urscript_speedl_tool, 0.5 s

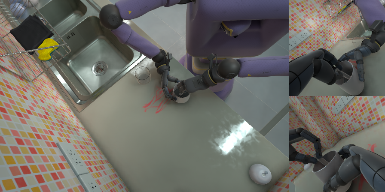R 59 786 287, 80 25 -55, -57 0 -82, 74, tips 17 -5 106, 26 85 107, 7 85 107. L 85 728 277, -21 98 3, 93 19 30, 2, tips 17 -31 105, 26 -48 106, 7 -48 106. Camera 846, -12 94 32, 99 13 0

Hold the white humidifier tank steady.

speedl(in_tool([0.000, 0.000, 0.000, 0.00, 0.00, 0.00]), a=5) # right
rq_move(72) # right
set_thumb([-0.005, -0.001, 0.000]) # right
set_index([0.000, 0.000, 0.000]) # right
set_middle([0.002, 0.000, -0.001]) # right
speedl(in_tool([-0.001, 0.008, 0.011, 0.00, 0.00, 0.00]), a=5) # left
rq_move(255) # left
set_thumb([0.000, 0.000, 0.000]) # left
set_index([0.000, 0.000, 0.000]) # left
set_middle([0.000, 0.000, 0.000]) # left
